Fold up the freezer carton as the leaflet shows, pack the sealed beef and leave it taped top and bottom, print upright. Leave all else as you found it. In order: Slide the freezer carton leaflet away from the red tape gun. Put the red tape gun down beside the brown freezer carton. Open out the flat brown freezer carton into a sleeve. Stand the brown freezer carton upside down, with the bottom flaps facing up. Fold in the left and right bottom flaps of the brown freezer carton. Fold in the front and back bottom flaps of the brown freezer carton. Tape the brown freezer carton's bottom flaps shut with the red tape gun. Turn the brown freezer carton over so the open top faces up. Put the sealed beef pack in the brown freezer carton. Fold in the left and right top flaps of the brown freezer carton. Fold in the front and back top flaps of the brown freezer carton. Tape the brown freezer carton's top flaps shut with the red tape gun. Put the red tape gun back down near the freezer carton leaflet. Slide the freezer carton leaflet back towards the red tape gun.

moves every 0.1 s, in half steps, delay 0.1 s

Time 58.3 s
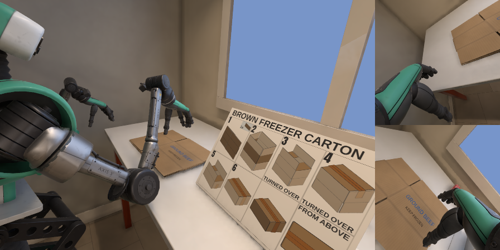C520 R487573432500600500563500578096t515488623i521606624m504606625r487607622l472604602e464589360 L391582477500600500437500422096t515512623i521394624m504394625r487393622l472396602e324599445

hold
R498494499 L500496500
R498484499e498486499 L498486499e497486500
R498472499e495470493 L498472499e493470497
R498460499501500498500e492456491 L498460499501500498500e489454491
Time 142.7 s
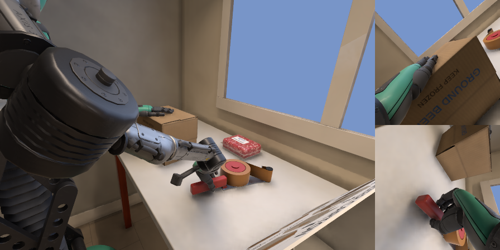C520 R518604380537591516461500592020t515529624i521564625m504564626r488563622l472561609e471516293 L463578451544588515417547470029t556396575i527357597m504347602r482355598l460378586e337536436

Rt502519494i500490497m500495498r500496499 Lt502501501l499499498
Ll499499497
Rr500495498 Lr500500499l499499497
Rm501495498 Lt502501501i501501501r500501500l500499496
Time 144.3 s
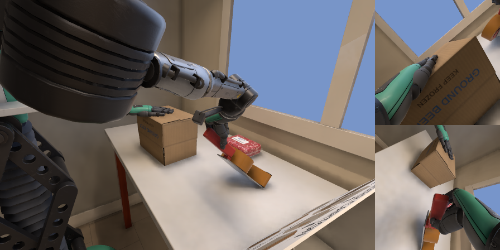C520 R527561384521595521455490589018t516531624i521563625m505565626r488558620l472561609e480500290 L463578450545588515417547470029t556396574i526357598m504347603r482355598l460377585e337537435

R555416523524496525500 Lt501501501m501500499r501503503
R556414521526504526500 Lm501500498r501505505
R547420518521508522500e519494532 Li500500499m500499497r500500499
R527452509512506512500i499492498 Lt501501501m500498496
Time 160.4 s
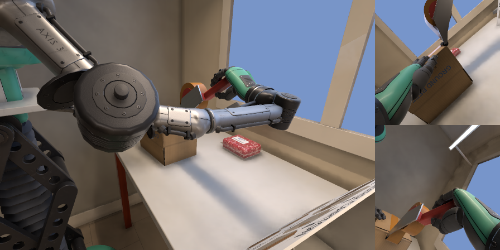C520 R521527393461539583483408535016t515532624i522563626m505563626r488554620l472560609e474521311 L448579430544588517418548469030t555396574i526356595m505346599r482354596l460376584e322535417

R494506510510500506500e492510514 Lm500501503r501505506
R496498505t503534486m500490495e497504507 Li501506507l501501501
Re498504506 Lm500502503l501502502
Lm500502502l501503503
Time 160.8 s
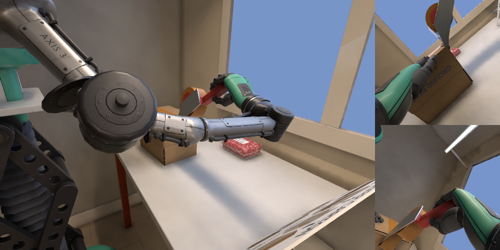C520 R520529394460535585485406531016t517530624i521562625m504561625r488554620l472560609e474522312 L448579430545588517418548469031t555396574i526356596m504345601r482355597l460377585e322535417

Li501506507m500502503r501505506l500501501
Lm500502502
R498498506508500506500
R497500507510500506500 Lm500503503r501504504
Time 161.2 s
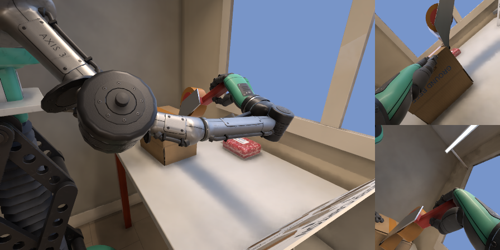C520 R520529394460534585485406531017t517530624i521562625m504561625r488555620l472560609e474522312 L448579430545588517418548469030t555396574i527356597m504346601r482355598l460378586e322535417

R497500507510500506500 Li501505506m500502502
R495498507
Li501505505r501505505l501501499
Li501506506
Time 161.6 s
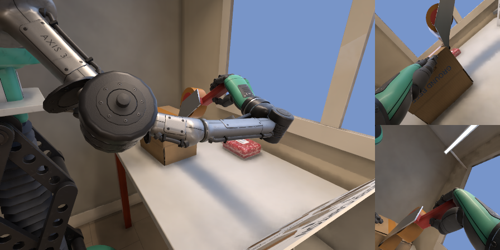C520 R520529394460533585485406530017t517530624i521562625m504561625r488555620l472560609e473522313 L448579430545588517418548469030t555396574i527356597m504346601r482355597l460377586e322535417

R496498509t502534486m500491495 Li501505505m500502503l501500498
R494508519502502501500 Ll500502500
R489518532493502495500 Li501506506l500501500
R480504542487500490500 Li502506506m500501502
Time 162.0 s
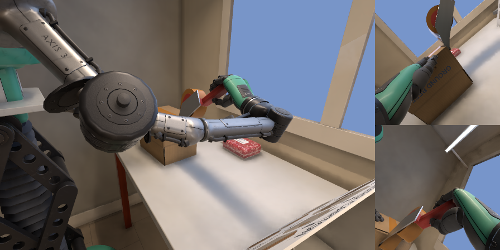C520 R520531396461538584483408534017t516530624i521562625m503561625r488555620l472560609e474522313 L448579430545588517418548469030t555396574i526356596m504345601r482355597l461378584e322535417

R474480546484500487500
R468462545484500487500 Li502507507m500503503l500501501
R468460541484502487500 L496516498l500501502
R475472529492502492500 Lm500504504
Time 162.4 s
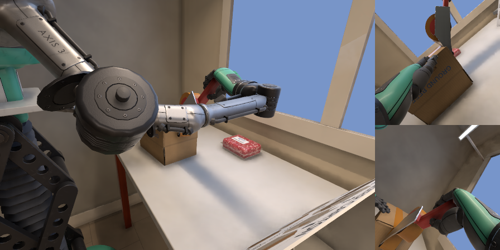C520 R515527404467556576472418549017t516530624i521562625m503561625r487555620l472560609e475520308 L448579430545588517418548469030t555396574i527357597m504346602r482355597l461378584e322535417

R487486516 Lm500502502r501505506
Lm500503503l499500502
Lm500502501
R498498504507500505500 L498516499m500503502l500502503
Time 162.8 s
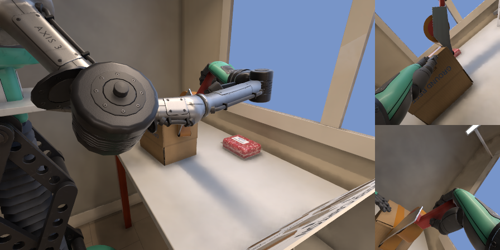C520 R514526405468559574470420551017t516529624i521562625m503561625r487555620l472560609e475519307 L448579430545588517418548469029t555396574i527357597m504347602r482355598l460377585e322535417

R511486479498500499500 L498502499m500502501l500501501
R527472446487500490500 L498482499m500503501r501504505
R537464438484502482500 L494468504i501506506m500500498r501504504
R533470453484502476500t501534486i499480492m501490495 L491460511m500497495r501503503l500499499
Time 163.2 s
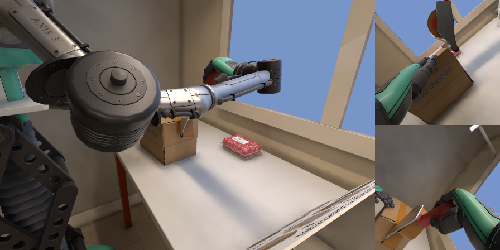C520 R518522397473568568465427559016t516530624i521562625m503562625r488555620l472560609e477514302 L447575431543589516417546468025t555396574i528362602m504350604r483359603l460378586e321534420

R523490477487504473500e513468473 L484466522i499497497m500497497r500498498
R514518493487504469500e506478476 L475478533i499494494m500500501r499495494
R509536499488506467500e500488480 L470488540i499494494m500501501
R508540501487506464500e494494482 L470492541
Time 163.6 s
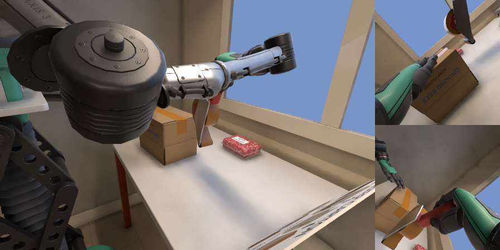C520 R523525394492579561452443567016t516531624i520562625m504562625r487555620l472560609e479509297 L443570436542590515416545468029t555396574i527358598m504347602r483358601l460378586e317531427

R509542499487506464500 L470492540
R510542498487506464500 L469492537m500499500
R509542499487504464500 L469492537e473470532
R508540501487504464500 L470492540e475468533
